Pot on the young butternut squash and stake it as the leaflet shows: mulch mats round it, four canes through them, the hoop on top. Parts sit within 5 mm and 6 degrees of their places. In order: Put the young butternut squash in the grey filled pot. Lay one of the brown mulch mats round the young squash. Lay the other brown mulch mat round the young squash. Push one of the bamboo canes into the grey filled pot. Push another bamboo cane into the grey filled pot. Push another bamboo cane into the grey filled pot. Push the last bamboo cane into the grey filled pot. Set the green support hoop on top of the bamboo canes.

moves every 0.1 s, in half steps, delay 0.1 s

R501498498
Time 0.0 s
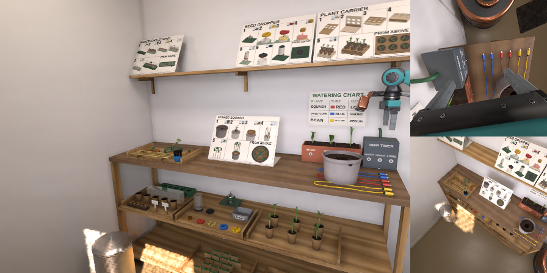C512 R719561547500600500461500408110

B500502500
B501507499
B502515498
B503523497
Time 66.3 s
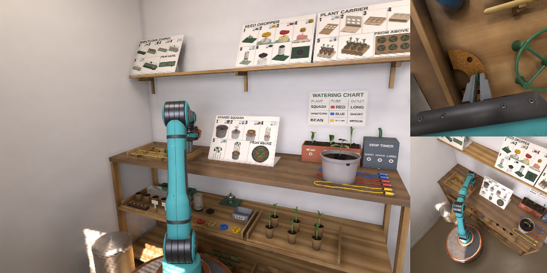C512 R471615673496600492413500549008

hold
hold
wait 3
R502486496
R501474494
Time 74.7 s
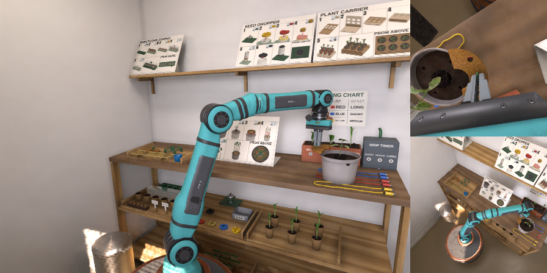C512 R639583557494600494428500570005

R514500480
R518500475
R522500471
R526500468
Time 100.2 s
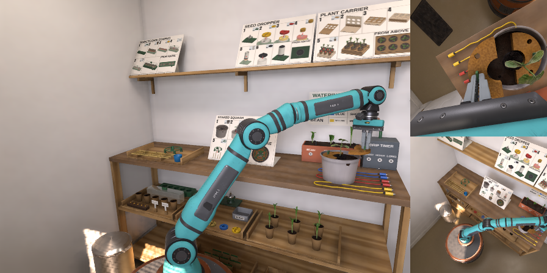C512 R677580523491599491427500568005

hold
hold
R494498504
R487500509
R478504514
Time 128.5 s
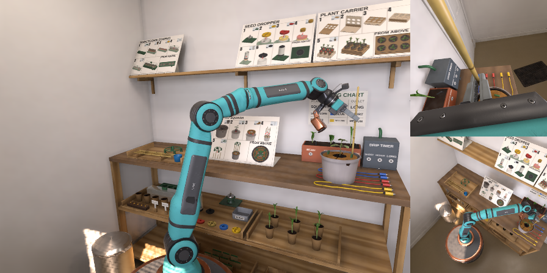C512 R675548537574562473465500406007

hold
R497498501
R498502499
R498504499
R499508497
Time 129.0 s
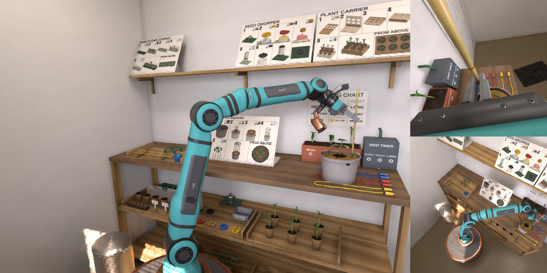C512 R675549537574562473465500406007

R496508498
R496510498
R495508498
R496508498
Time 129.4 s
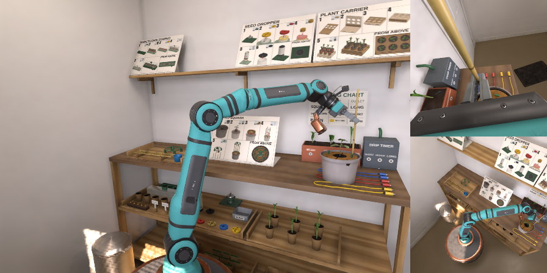C512 R675551537574562473465500406007

R496506498
R496504498
hold
hold
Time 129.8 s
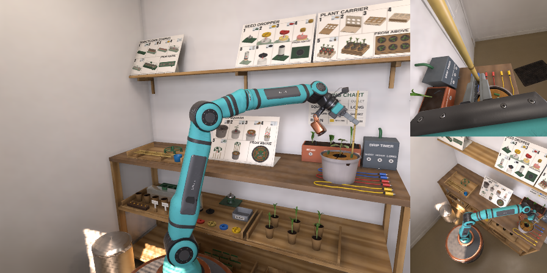C512 R675552537573562473465501406007

hold
R497500501498500499500
R497504501
R497510501
R498514499
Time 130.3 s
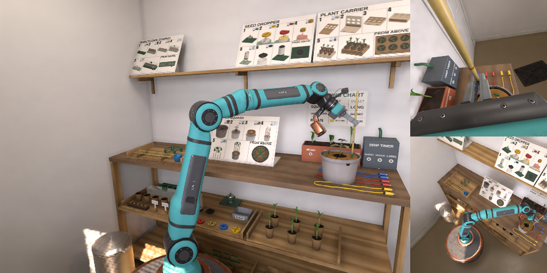C512 R675553537574562473465500406007

R496518498
R496520498
R496522498
R498520499
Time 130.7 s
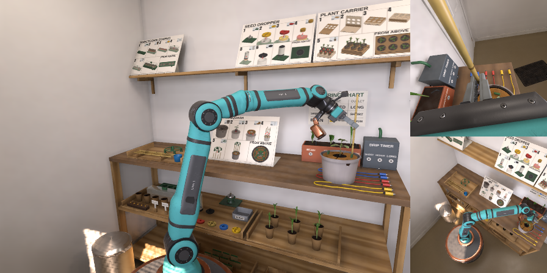C512 R675557537574562473465500406007

R498522499
R499520497
R498516499
R498508499
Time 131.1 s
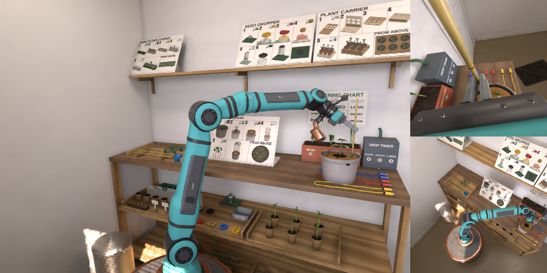C512 R675561537574562473465500406007

hold
hold
hold
R496500498
R496504498
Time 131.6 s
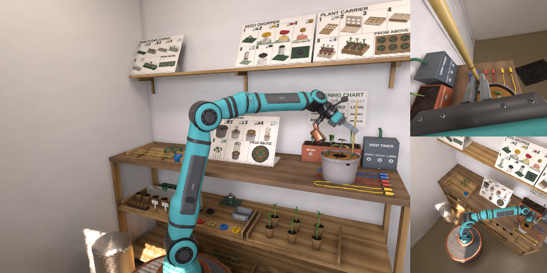C512 R675562537574562473465500406007

R496508498
R497508501
R497510501
R498510499
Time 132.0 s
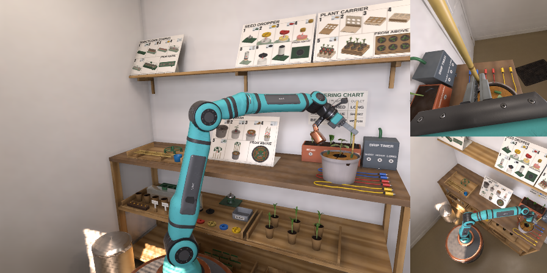C512 R675564537574562473465500406007

R496510498
R497510497
R496508498
R496506498
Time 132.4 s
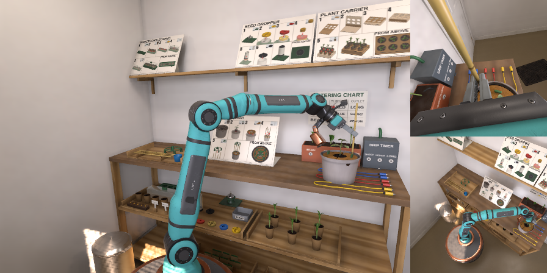C512 R675566537574562473465500406007

hold
hold
R498500499
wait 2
R498504499
R500506500
R500508500
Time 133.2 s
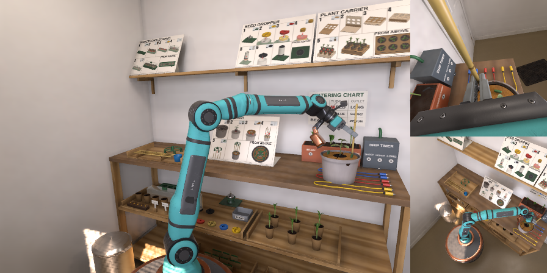C512 R675567537574562473465500406007

hold
R501508498500500500500
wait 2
R501506498
R501504498
R501500498
R499496497
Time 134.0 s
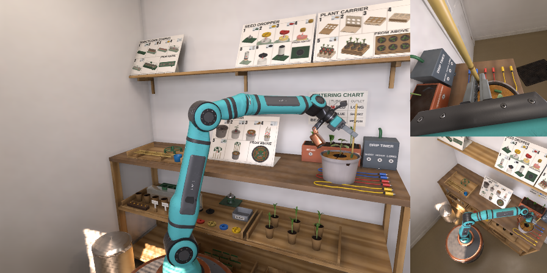C512 R675567537574562473465500406007

R497494497
R497492497
hold
R496492498
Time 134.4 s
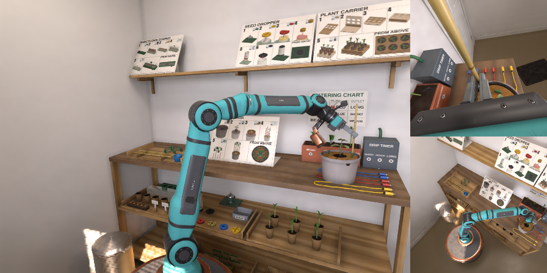C512 R675567537574562473465500406007

hold
hold
hold
R498494499
R498490499
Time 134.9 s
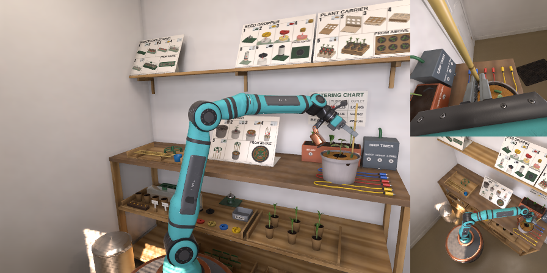C512 R675566537574562473465500406007

R498486499
R496484498
R496484500
R496486500
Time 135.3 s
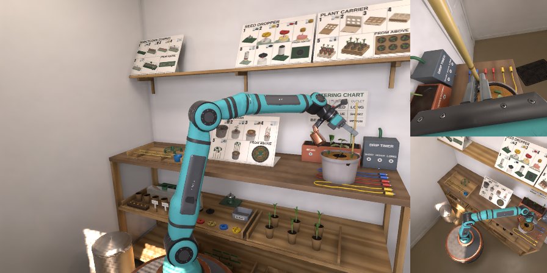C512 R675565537574562473465500406007

R497496501
R498506499
R498514499
R498514499
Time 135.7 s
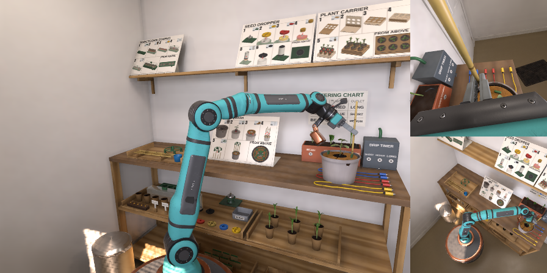C512 R675564537574562473465500406007

R498514499
R499514497
R499512497
R499516497
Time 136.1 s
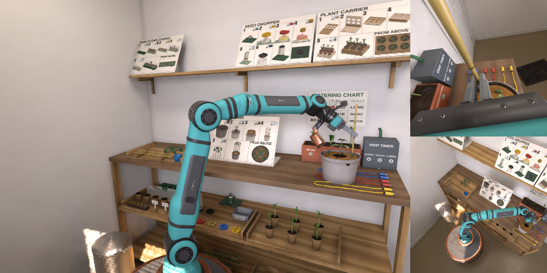C512 R675567537574561473465500406007

R501518498
R502522501
hold
R503522499
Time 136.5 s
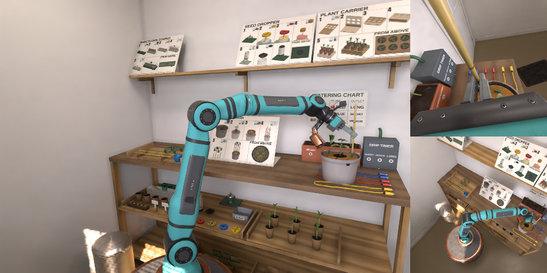C512 R674567537575561473465501406007

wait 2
R503520497
R503518499
R503516499
R503512499
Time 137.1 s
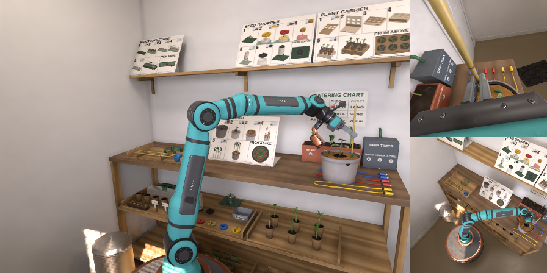C512 R674567537575560472465500406007

R502506496
R502502496
R499500497
R499498497
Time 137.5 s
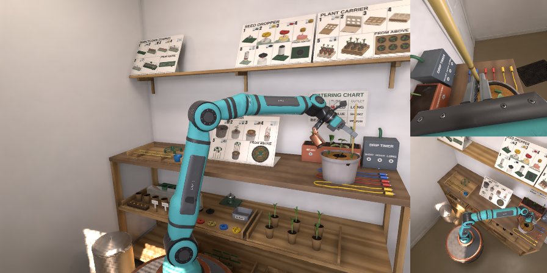C512 R675567537574561473465500406007

R496496498
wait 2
R496496498500500500509
hold
R496494498500500500509
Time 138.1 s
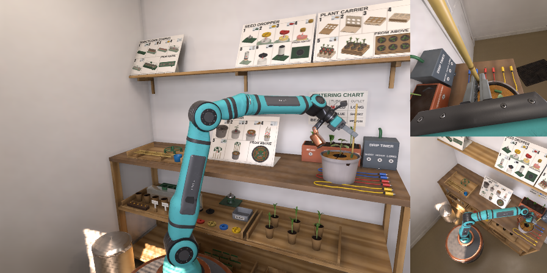C512 R675567537574561473465500406007

R498494499500500500509
R498492499
R498492499500500500509
hold
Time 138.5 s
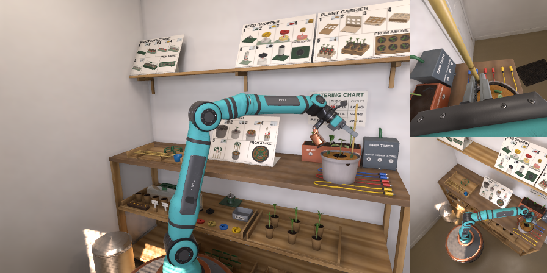C512 R675567537574562473465500406007

hold
hold
R496500498
R496502498
hold
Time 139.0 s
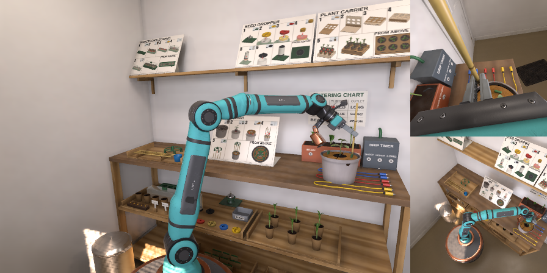C512 R675566537574562473465500406008

hold
hold
R496498498500500500525
hold
hold
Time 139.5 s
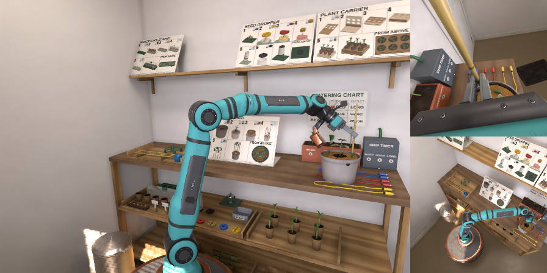C512 R675567537574562473465500406008

R498496499
hold
hold
hold
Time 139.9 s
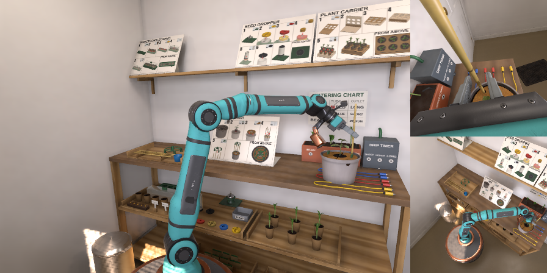C512 R675567537574562473465500406033

hold
R486488502
R473478507
R457464513
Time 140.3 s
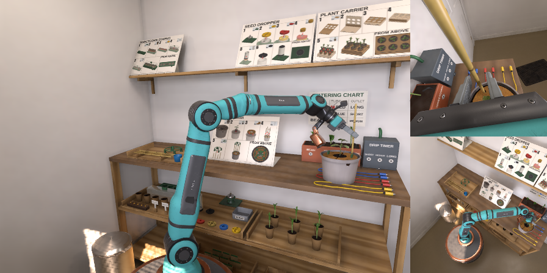C512 R674567537574562473465500406033

R446456517
R438454520
R430456523
R423462524501500503500
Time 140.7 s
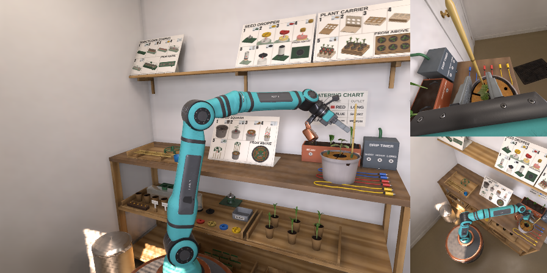C512 R665560540574562473465500406033

R419468525
R417472524503502503500
R418474522503502503500
R417476519
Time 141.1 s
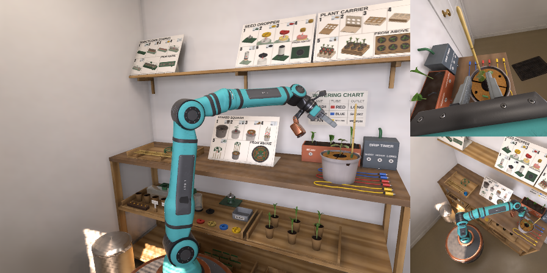C512 R651554545573563473465500406033

R416476521500502504500
R414476520500502504500
R413474522502504505500
R419480518
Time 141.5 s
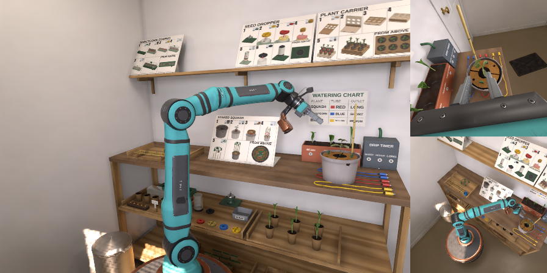C512 R637551548571565472464500407033

R428484518503502503500
R441488515
R455488512
R471490506
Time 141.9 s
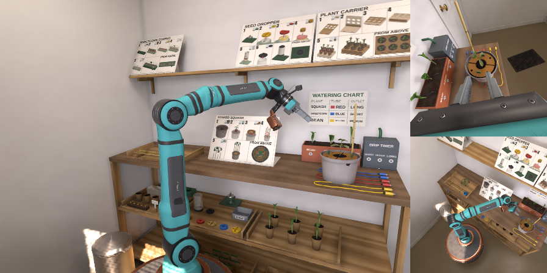C512 R625548552570566472462500407033

hold
hold
hold
R477498507502502505500
R455500517503502508500
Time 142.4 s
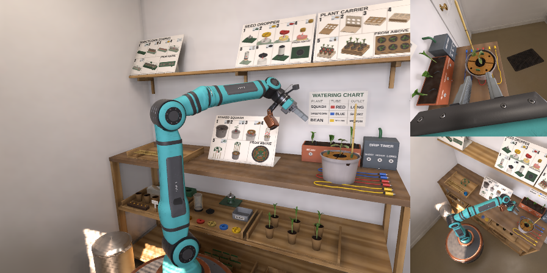C512 R623548552569566472462500407033

R422504531507502514500
R403508540508502517500
R384510548510502522500
R372510554511502525500
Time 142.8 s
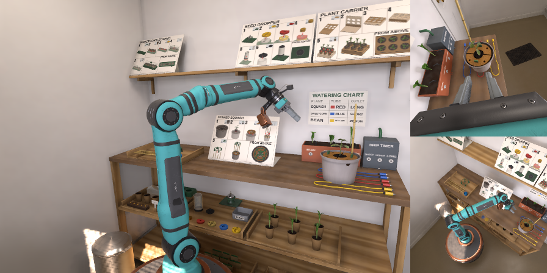C512 R612549557564572473461500408033

R367512556513504525500
R366514558512504527500
R364512557512504527500
R362508558514502528500
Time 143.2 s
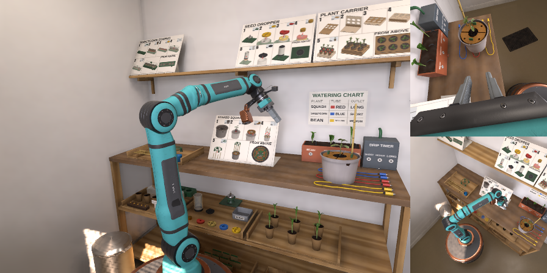C512 R590551566553582477459501409033

R360504557514504528500
R359504559514504528500
R362504558512504527500
R362506558512502527500
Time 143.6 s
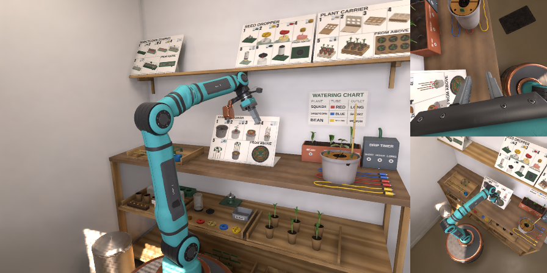C512 R566552577539590483457501410033

R364506557514502528500
R365508560514502528500
R366514562514504528500
R367520565514504528500
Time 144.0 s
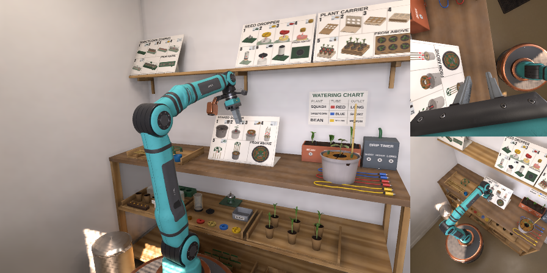C512 R543554587524596489456501410033

R368528563514504528500
R369532561515502529500
R370538560515502529500
R372540560515502529500
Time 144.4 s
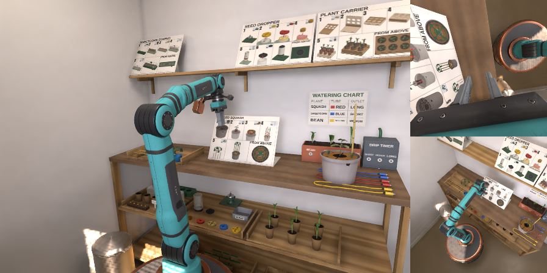C512 R520558598509600496454500411033

R373544563515504529500
R375544567516504527500
R375544567517504530500
R376542565517502530500
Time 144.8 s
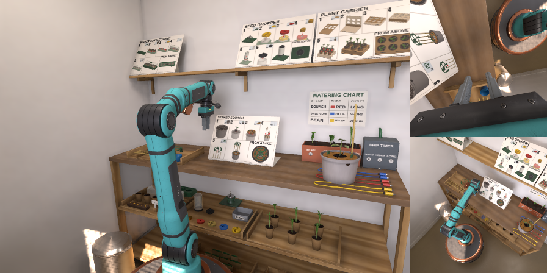C512 R498566609493600504452500412033

R373540561517502530500
R370540560518502528500
R367540561518502528500
R371542562516502527500
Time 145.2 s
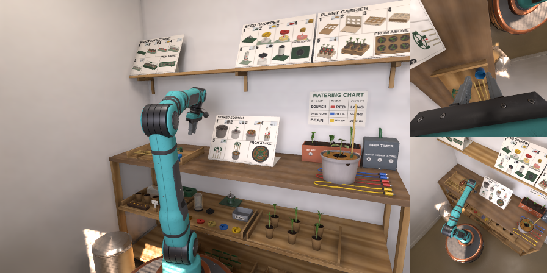C512 R477573620477596513451500413033

R375546567516502527500
R381548569514502526500
R385548569513502524500
R388546568512502521500
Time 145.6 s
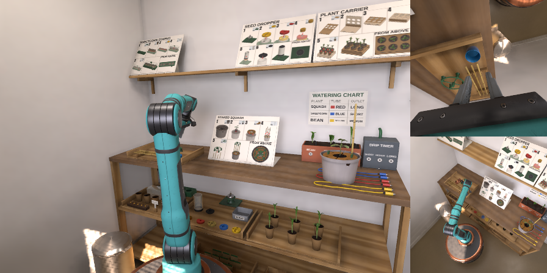C512 R455581632463590522450501414033

R388546568511500518500
R389548570510500518500
R393550570509498515500
R397556567508498512500
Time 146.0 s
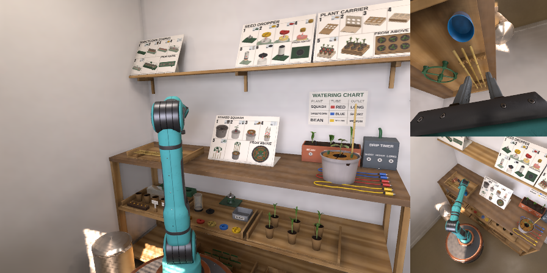C512 R435590644454584527449500414033

R403560559507496510500
R410560554
R427550546504498506500
R443538538
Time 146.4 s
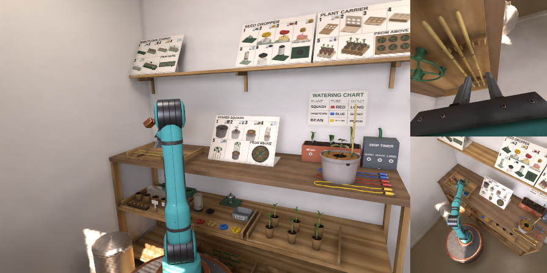C512 R418600655449581529451500413033

R467520525
R484508510503500503500
hold
hold
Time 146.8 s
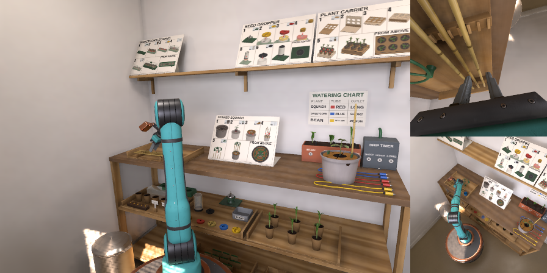C512 R410606660447580529451500413033

hold
hold
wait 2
R503496497
hold
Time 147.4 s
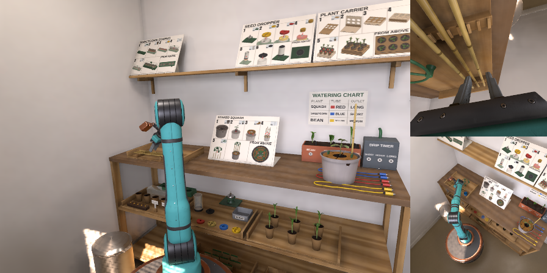C512 R410605660446579530451500413033

hold
R502498496
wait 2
R502500496500500500494
R500506496500500500486
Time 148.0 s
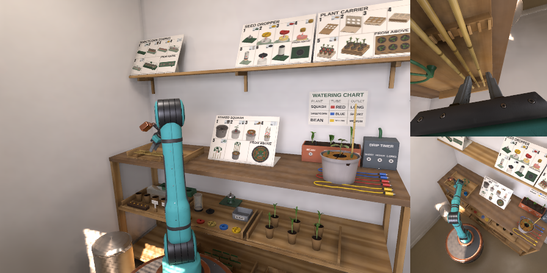C512 R411605660446579530451500413033

R500514496
R500520496
R500524496
R500526496
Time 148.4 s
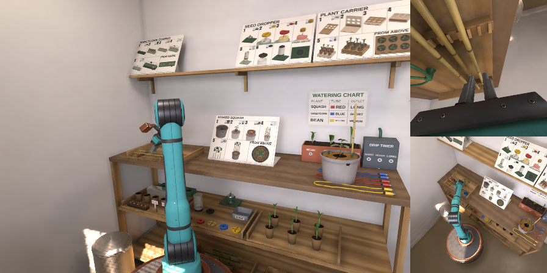C512 R411608660446579530451500413019

R499526497
R499524497
R499520497500498500500
R500514496
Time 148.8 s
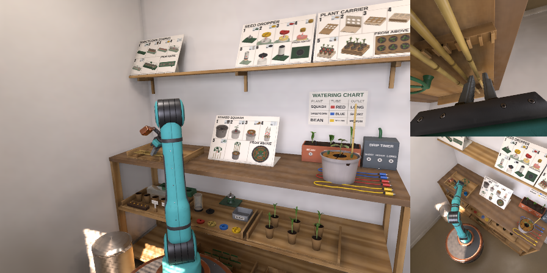C512 R410613659446579530451500413019

hold
hold
hold
R501498498500500500482
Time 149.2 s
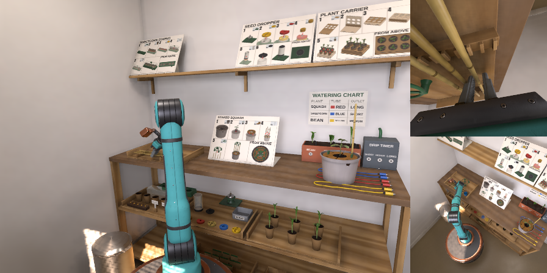C512 R410615659446579529452500412019

hold
hold
hold
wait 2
R502476496
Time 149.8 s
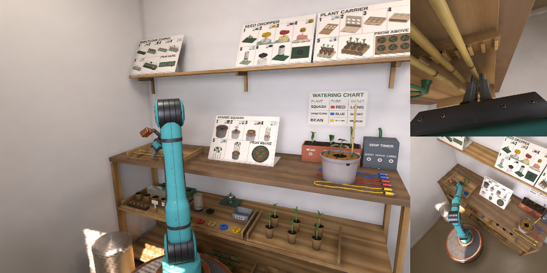C512 R410615659446579529452500412007

R502454495
R512430488499500497500
R524420480496500494500
R543416469494500489500
